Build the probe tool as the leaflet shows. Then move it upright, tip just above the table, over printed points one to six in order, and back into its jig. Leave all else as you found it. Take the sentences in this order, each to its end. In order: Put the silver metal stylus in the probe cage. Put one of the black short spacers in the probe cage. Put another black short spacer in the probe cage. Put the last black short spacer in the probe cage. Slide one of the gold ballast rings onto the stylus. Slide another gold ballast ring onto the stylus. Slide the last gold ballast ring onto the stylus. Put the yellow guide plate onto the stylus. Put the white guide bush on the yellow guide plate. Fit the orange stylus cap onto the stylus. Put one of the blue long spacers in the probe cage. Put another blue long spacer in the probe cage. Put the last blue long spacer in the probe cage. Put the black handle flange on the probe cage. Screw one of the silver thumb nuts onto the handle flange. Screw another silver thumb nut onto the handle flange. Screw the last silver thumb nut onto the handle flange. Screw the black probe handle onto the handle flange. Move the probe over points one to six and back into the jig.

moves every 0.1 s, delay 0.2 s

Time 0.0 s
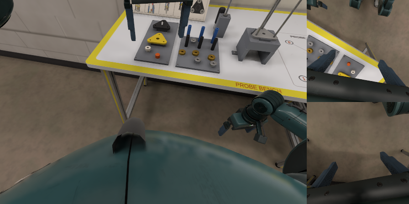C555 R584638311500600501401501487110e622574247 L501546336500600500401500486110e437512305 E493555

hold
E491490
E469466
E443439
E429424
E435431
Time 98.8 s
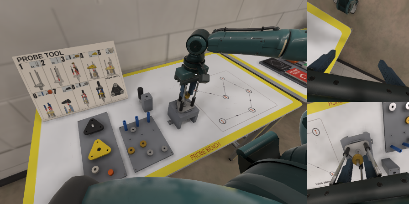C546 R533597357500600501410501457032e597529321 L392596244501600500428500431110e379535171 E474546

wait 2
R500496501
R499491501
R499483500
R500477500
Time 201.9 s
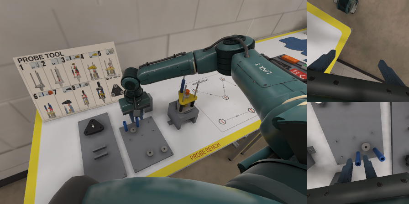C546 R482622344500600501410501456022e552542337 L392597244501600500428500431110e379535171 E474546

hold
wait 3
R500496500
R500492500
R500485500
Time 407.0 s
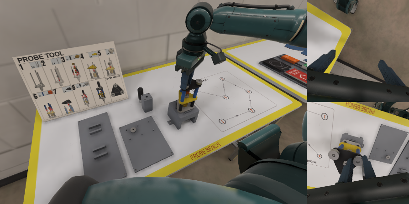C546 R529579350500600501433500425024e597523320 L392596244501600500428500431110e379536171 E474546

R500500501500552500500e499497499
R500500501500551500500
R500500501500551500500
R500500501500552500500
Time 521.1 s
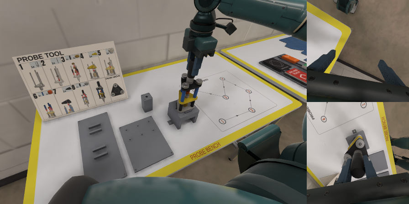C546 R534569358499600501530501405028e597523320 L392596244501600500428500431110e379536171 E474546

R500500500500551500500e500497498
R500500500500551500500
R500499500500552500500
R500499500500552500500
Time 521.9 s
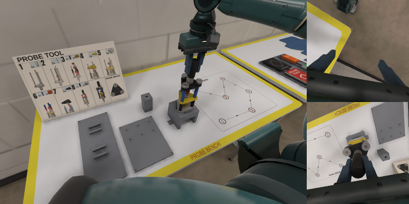C546 R533569357500600501403501476028e597523319 L392596244501600500428500431110e379536171 E474546

R500500499500552500500e500497498
R500500499500552500500
R500500500500552500500
R500500500500551500500
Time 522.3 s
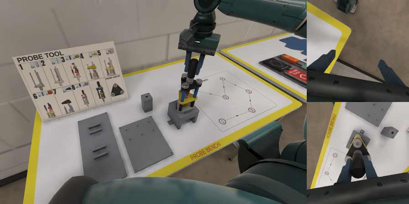C546 R533568357501600500414500550028e597521319 L392596244501600500428500431110e379535171 E474546

R500500500500551500500e500496500
R500500500500548500500
R500500500500542500500
R500500500500531500500
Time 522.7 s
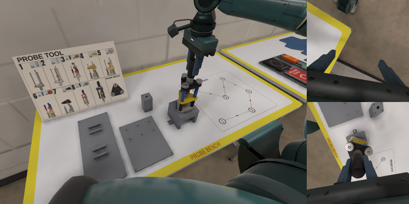C546 R533569357501600500463501593028e597521319 L392596244501600500428500431110e379536171 E474546

R501499500500520500500
R501499500500510500500
hold
hold
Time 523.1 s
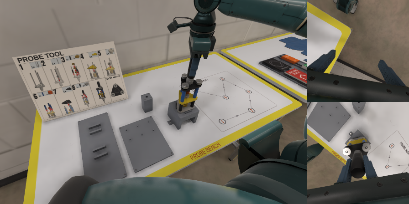C546 R533569358500600499512501599028e597521319 L392597244501600500428500431110e379536171 E474546

R500499500500500500514
R500499500500500500508
hold
hold
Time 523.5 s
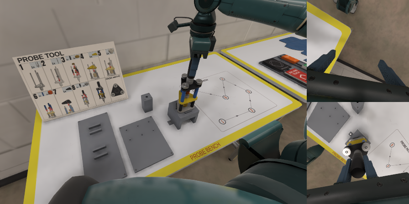C546 R533569358500600499513501599033e597521319 L392596244501600500428500431110e379536171 E474546

R500501500
hold
R500501499500499500500
R500501499500493500500
R500501500500486500500
R500500500500475500500
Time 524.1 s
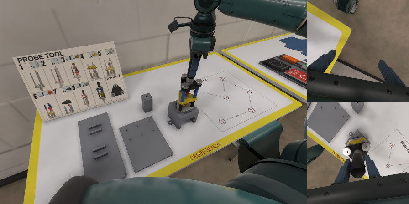C546 R533569358500600499512501599036e598521319 L392597244501600500428500431110e379536171 E474546

R500500500500464500500e499498500
R500500500500455500500
R499499500500450500500
R500500500500449500500
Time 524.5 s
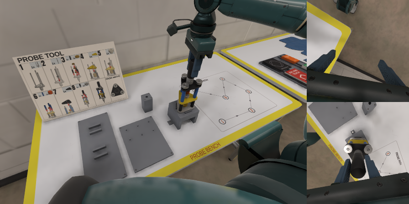C546 R533569357500600500485501599036e598521319 L392597244501600500428500431110e379536171 E474546

R500500501500449500500e500500500
R500500500500448500500
R499499500500448500500
R500500500500449500500
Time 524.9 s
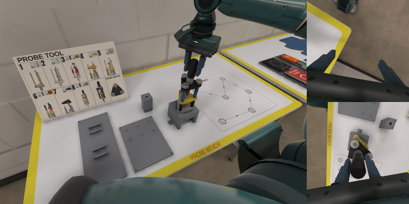C546 R533569357501600500423501563036e597521319 L392596244501600500428500431110e379536171 E474546

R500500500500449500500e500500500
R500500499500448500500
R500500500500448500500
R500501500500449500500
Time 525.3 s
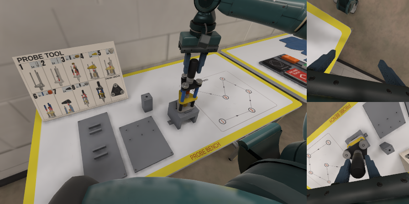C546 R533569357500600500402500482036e597522319 L392596244501600500428500431110e379536171 E474546

R500501500500449500500e500499500
R500500500500448500500
R500500500500448500500
R500500500500448500500
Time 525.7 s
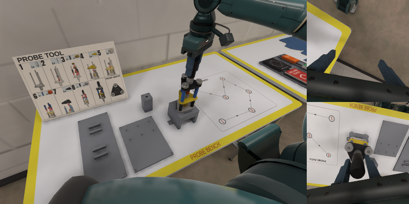C546 R534569357500600500441500419036e597523319 L392596244501600500428500431110e379536171 E474546

R500500501500449500500
R500500501500449500500e500499499
R500500500500448500500
R500499500500448500500
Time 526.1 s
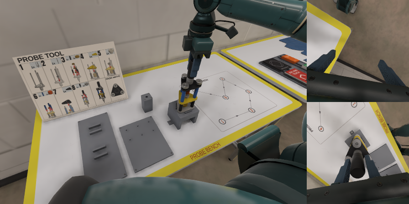C546 R534569358499600500514500401036e597524320 L392597244501600500428500431110e379536171 E474546

R500500500500449500500
R500501500500449501500e501500500
R500500500500448501500
R500500500501448500500
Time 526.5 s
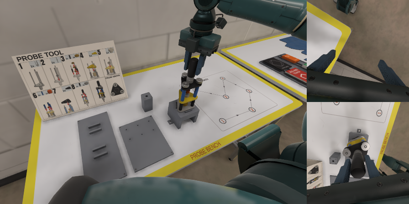C546 R533568358500600499579500439036e597523320 L392595244501600500428500431110e379536171 E474546

R501501500501449500500
R501500500500453500500e501499499
R500499500500459500500
R499499500500469500500
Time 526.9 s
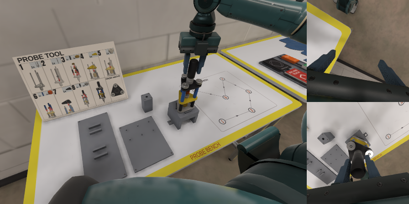C546 R533569358499600500600501501036e597525320 L392596244501600500428500431110e379536171 E474546

R500500500500480500500
R500500500500490500500
hold
hold
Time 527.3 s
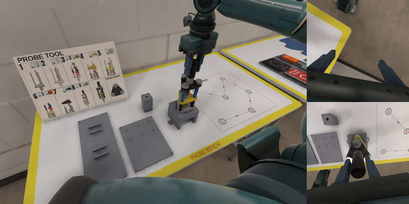C546 R533569358500600499583501555036e597524320 L392596244501600500428500431110e379536171 E474546

R500500500500500500464
hold
hold
hold
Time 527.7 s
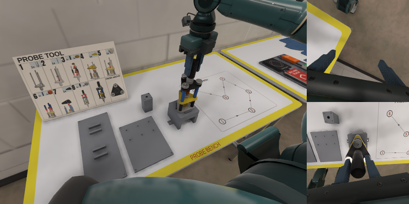C546 R533569358500600499582501558034e597525320 L392596244501600500428500431110e379536171 E474546

hold
hold
R500500500500507500500
R500500500500515500500
R500500500500526500500
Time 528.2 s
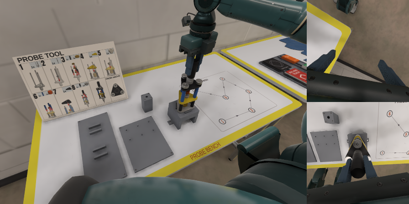C546 R533569358500600499582501557028e597525320 L392596244501600500428500431110e379536171 E474546

R500500500500536500500
R500500500500545500500e501497499
R500500499500549500500
R500500499500551500500
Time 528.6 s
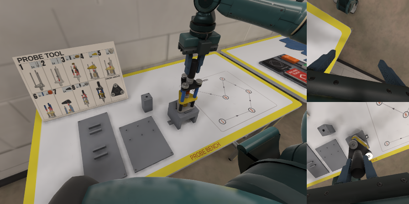C546 R533569358500600499599501516028e597525320 L392596244501600500428500431110e379536171 E474546

R500500499500552500500
R500500500499552500500e500497499
R500500500499551500500
R500500500500551500500
